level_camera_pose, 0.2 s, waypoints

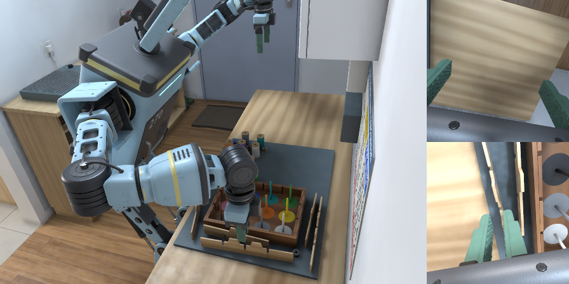R 10 663 592, 0 100 -1, 29 1 96, 15. L 152 442 1326, 0 100 0, 33 0 94, 110. Base. Camera 751, -5 55 83, 100 9 0
R502666398500600499529501596015 L538610582500600500533500594110 B500500500

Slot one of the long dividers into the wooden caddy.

R503668398500600499529500596015 L538611582
